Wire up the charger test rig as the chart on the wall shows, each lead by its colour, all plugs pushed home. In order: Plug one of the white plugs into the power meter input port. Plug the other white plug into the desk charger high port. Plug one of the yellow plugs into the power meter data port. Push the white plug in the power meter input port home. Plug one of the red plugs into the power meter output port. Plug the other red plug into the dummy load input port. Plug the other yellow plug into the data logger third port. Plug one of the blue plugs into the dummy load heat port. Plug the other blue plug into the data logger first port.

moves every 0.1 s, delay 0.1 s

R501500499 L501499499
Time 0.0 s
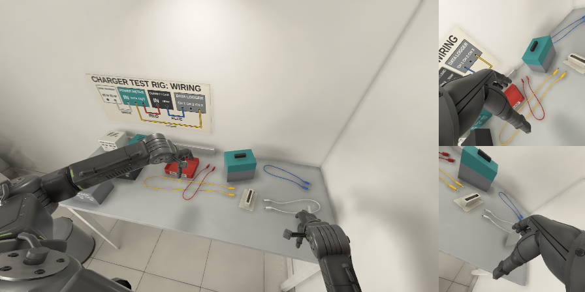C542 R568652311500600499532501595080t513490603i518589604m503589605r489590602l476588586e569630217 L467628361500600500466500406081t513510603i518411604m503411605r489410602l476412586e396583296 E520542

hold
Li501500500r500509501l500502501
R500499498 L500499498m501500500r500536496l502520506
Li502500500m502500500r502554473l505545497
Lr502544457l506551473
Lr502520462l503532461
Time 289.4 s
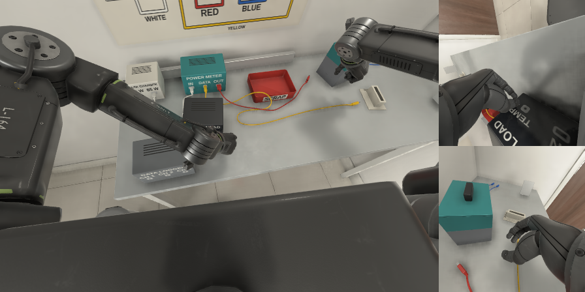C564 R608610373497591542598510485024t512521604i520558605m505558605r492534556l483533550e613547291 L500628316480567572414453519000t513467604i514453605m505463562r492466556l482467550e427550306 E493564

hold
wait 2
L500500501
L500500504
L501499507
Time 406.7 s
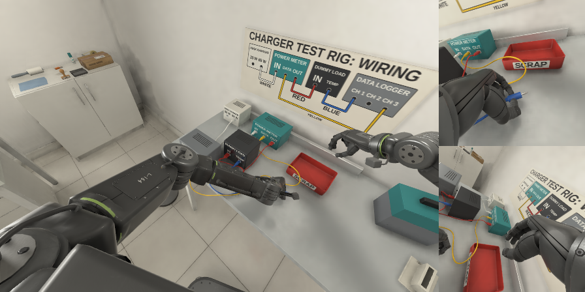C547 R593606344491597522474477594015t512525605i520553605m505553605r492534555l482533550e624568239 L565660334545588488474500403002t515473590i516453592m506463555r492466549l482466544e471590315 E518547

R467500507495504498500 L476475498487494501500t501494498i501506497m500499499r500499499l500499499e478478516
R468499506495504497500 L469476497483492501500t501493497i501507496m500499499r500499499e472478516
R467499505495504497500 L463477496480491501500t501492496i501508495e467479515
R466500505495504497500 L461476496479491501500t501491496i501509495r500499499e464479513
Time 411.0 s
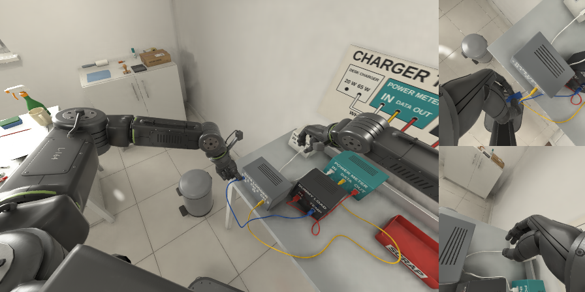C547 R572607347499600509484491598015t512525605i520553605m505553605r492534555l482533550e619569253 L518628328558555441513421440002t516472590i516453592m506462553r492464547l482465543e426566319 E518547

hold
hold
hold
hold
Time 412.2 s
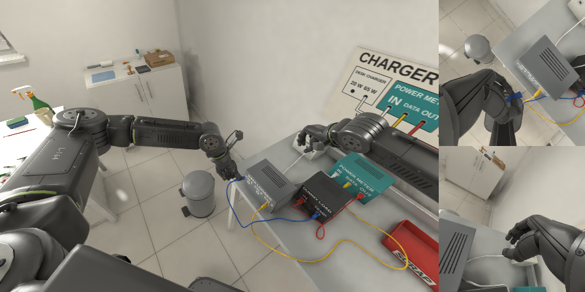C547 R571607348498600509484490598015t512525605i520553605m505553605r492534555l482533550e616569257 L518628328558556441514422440002t516472590i516453592m506462553r492464547l482465543e424567321 E518547

R496501498 L499501499499499500500
R491504497 L499503499497498499500
R481510497 L499507501494495498500
R471516497 L498511502491493496500
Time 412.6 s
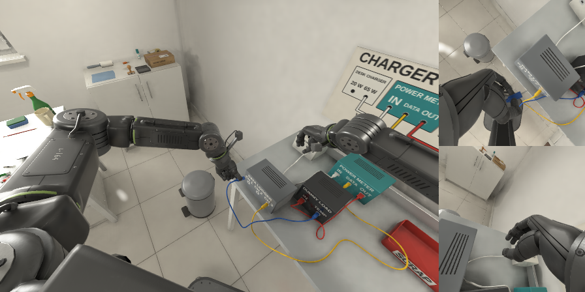C547 R570608348498600509484490598015t512525605i520553605m505553605r492534555l482533550e616569257 L518629328559554440514420441002t516472590i516453592m506462553r492464547l482465543e423567321 E518547

R461521498 L497516504488490495500
R454525497 L496518505486488494500
R449528497 L496520505484487494500i501507496
R448530495 L496521505484487494500
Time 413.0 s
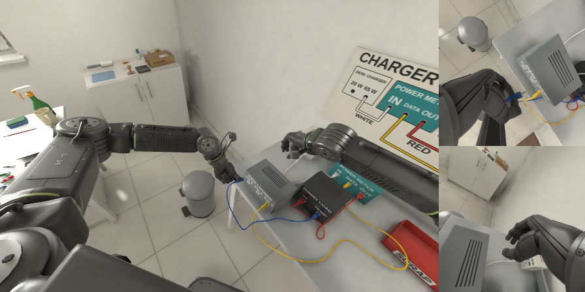C547 R557615347498600509484491598015t512525605i520553605m505553605r492534555l482533550e612574262 L517634330569542441515412455002t516472590i516453592m506462553r492464547l482465543e422572319 E518547

R450530496e473520521 L497522505484487494500t501493497i501508495
R455530497 L498524504485487495500t501491496i501509494
R463531498 L501526504487489495500t501490496
R472532499 L503529505490491496500t501489495i502510493
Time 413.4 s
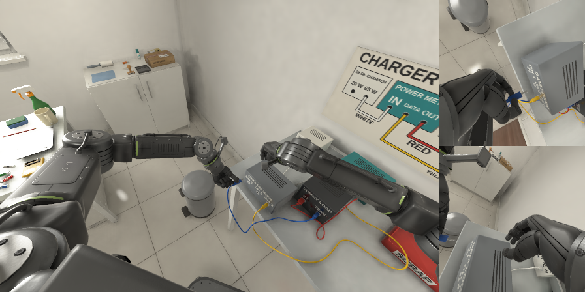C547 R541625346498600509484491598015t512525605i520553605m505553605r492534555l482533550e603581269 L517641332580526446514404475002t516472590i516454592m506462553r492464547l482465543e422579317 E518547

R483533499 L507532506494495498500t501490496i502509494
R491532499 L509534506497497499500t501489495i502510493
R496525498 L512530505t501488494i503511492
R499518498 L511524504
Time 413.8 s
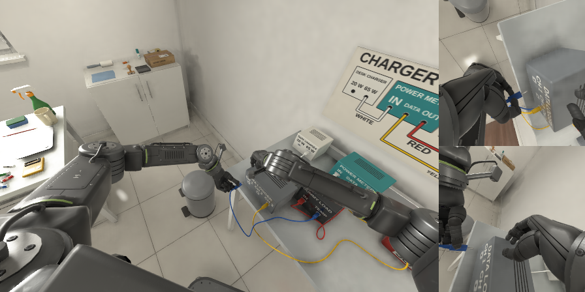C547 R535637347498600509484491598015t512525605i520553605m505553605r492534555l482533550e597588270 L519652334583519448513402483002t516472590i516453592m506462553r492464547l482465543e427587315 E518547

R500510498 L508514502
R501507498
Lt501490495i502510494
Lt500494497i501506496
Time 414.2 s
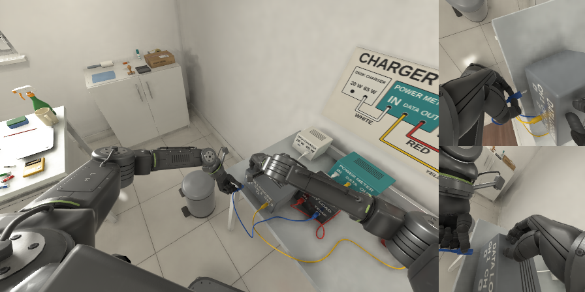C547 R534639347498600510484490598014t512527604i520553605m505553605r492534555l482533550e596590271 L522657336584520449512402483002t516472590i515454592m506462553r492464547l482465543e432591315 E518547

Lt500495498i501505497
Rt501498501
hold
Rt501498501
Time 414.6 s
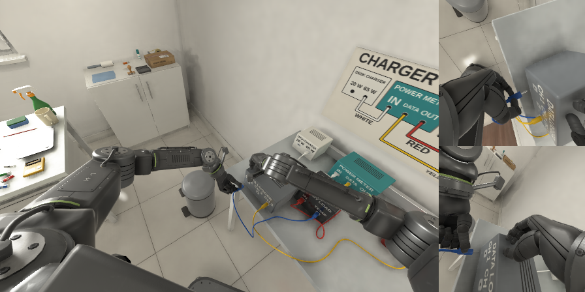C547 R534639347498600509484491598014t512527604i520553605m505553605r492534555l482533550e596590271 L522657336584520449513402483002t515472590i515453592m506462553r492464547l482465543e432591315 E518547

L500500500
Rt501497501
L501500501
L501500501
hold
Rt501497501 L500500501
hold
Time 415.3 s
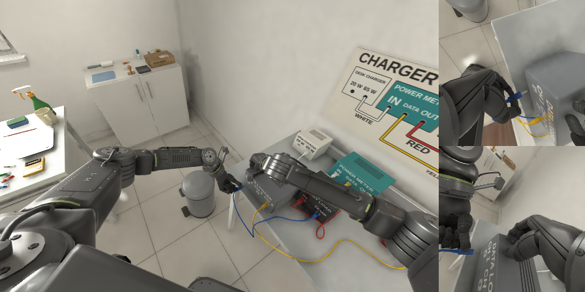C547 R534639347498600509484491598014t512526604i520553605m505553605r492534555l482533550e596590271 L522657337584520449513402483002t515472590i515453592m506462553r492464547l482465543e433591315 E518547

hold
Rt501496501
R501507499 L501500501500501500500
R501508499 L503499502500503499500
R501509498 L505498504501505499500
L506498505501506499500
R501510499 L505498505
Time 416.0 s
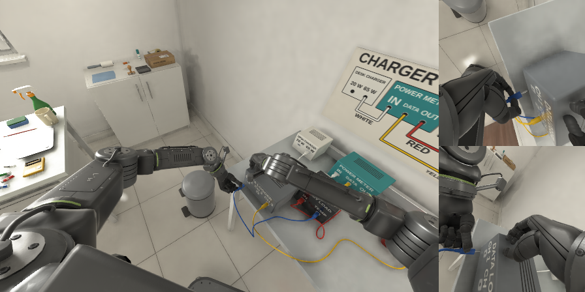C547 R535639347498600509484491598014t513527604i520553605m505553605r492534555l482533550e596590271 L523657337582519447512402483002t515472590i515453592m506462553r492464547l482465543e434592316 E518547

Rt501494502 L503499503500503499500
R501509500500501499500
hold
Rt501493502
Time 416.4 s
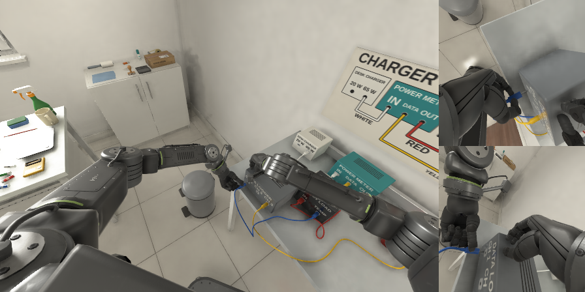C547 R535639347498600509484491598013t513527604i520553605m505553605r492534555l482533550e596590271 L524657339580519443510402481002t515472590i515453592m506462553r492464547l482465543e437592316 E518547

Rt501493502
Rt501493502
Rt501492502 L501500501500501500500
L501500501501502500500
L503500502
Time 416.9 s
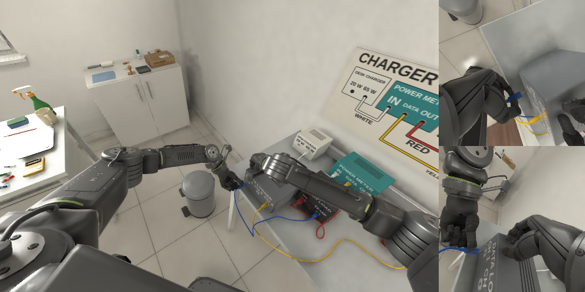C547 R535639347499600509484491598014t513527604i520553605m505553605r492534555l482533550e596590271 L524657339580519443510402481002t515472590i515453592m506462553r492464547l482465543e438592316 E518547

Rt501492502 L504500503
L504500503
Rt501491502 L503499504
L502499503
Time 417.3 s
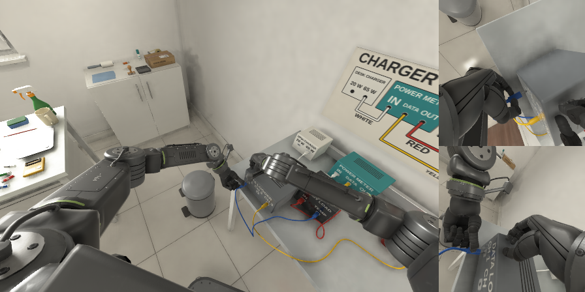C547 R535639347499600509484491598014t513527604i520553605m505553605r492534555l482533550e596590271 L525657339579519442509402481002t515472590i515453592m506462553r492464547l482465543e439592317 E518547

hold
Rt500491502 L502500501
Lt500494497i502507496
Rt500490501 L501500500t500492497i502508495
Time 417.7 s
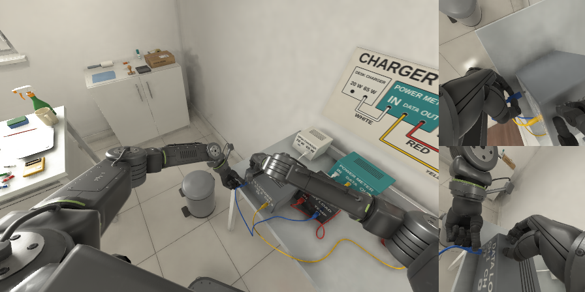C547 R535639347499600509484491598014t513526604i520553605m505553605r492534555l482533550e596590271 L525657340579519442509402480002t515472590i515453592m506462553r492464547l482465543e440592317 E518547

Lt500491496i502510494
Lt500490495i501511493
Lt501489495i502512492
Lt501493497i502509495
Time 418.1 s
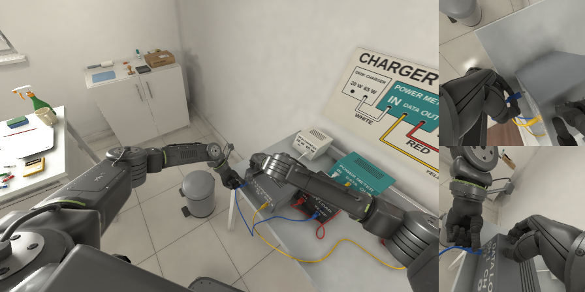C547 R535639347499600509484491598015t513526604i520553605m505553605r492534555l482533550e596590271 L525657340579519442509402480002t514472590i515453592m506462553r492464547l482465543e440592317 E518547

Lt501494498i502508496
R501510498t500490503 L501500501t501490495i502511493
R501511499 L503501501t501487494i502514491e506498502
R501513499 L505501503499500500500t502485492i502516489
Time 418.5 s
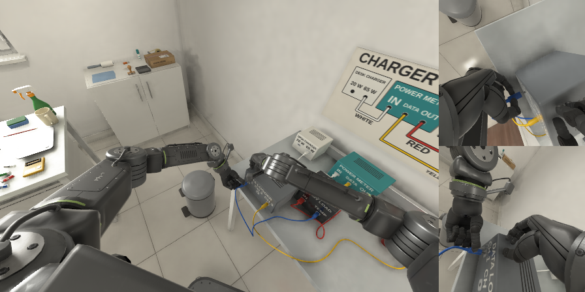C547 R535639347499600509484491598014t512526604i520553605m505553605r492534555l482533550e596590271 L525657340579519442509402481002t515472590i517453592m506462553r492464547l482465543e440592317 E518547

R501514499 L507500504499500501500t502483490i503518486
Rt501490502 L508500505499500502500t503481488i504519485
L508500505499499503500t504479486i505521483
Rt502489502 L509499504498499503500t504478486i505521482
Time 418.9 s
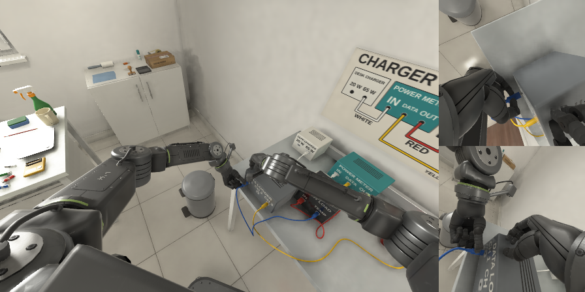C547 R535639348499600509484491598014t512527604i520553605m505553605r492534555l482533550e596590272 L527657341579519442510402482001t513471590i516453592m506462553r492464547l482465543e443592318 E518547

L509499505
Rt503488502 L508499505
L507499504499500501500
hold
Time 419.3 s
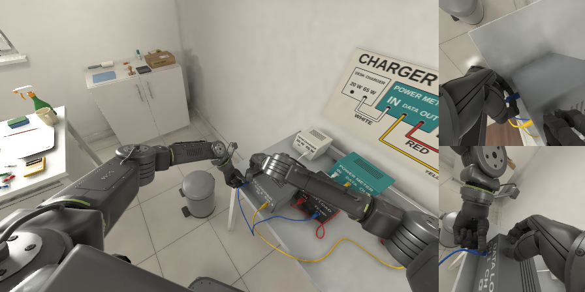C547 R535639348499600509484491598014t511527604i520553605m505553605r492534555l482533550e596590272 L529657342579520442513402484001t513471590i515453592m506462553r492464547l482465543e446592319 E518547

Rt504488502
hold
R502514499
hold
Rt505488502
L506500503
Rt505487503 L507500503
Rt506487503 L507500504
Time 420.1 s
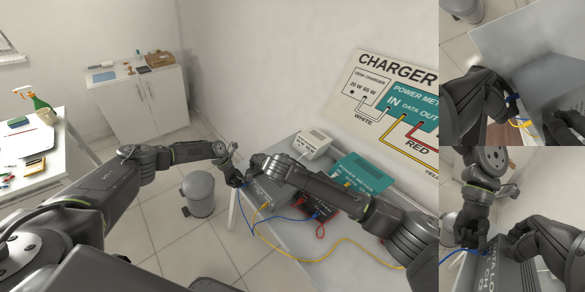C547 R535639348499600509484491598014t512527603i520553605m505553605r492534555l482533550e596590272 L529657342579520442513402484001t512471590i515453592m506462553r492464547l482465543e447592319 E518547

L508499504
hold
L508499504
Rt507487503
hold
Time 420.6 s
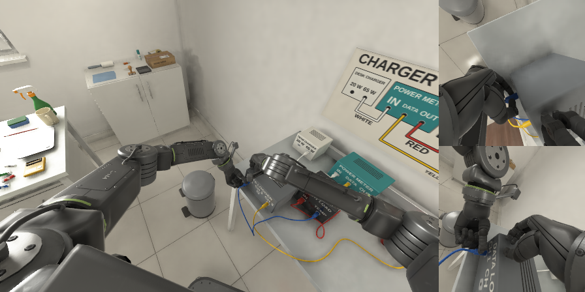C547 R535639348499600509484491598013t512527604i520553605m505553605r492534555l482533550e597590272 L529657342579520442514402484000t511470590i515453592m506462553r492464547l482465543e447592319 E518547

Rt508486503
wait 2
L506500503
Rt508486503 L505500503
L502500501
L500500500
Rt508485502 L499500499
L498500499
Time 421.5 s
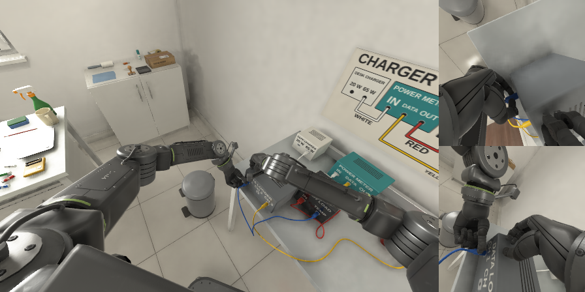C547 R535639348499600509484491598014t513527605i520553605m505553605r492534555l482533550e596590272 L529657342579520442514402484000t511471590i515453592m506462553r492464547l482465543e446592318 E518547

hold
Rt506486502
Rt505486502 Lt504482489i504518486m500499499
L499500500t503487492i503514490r499499499l500499499
Rt504486502 Lt503489494i503512492
Lt503487492i503514490
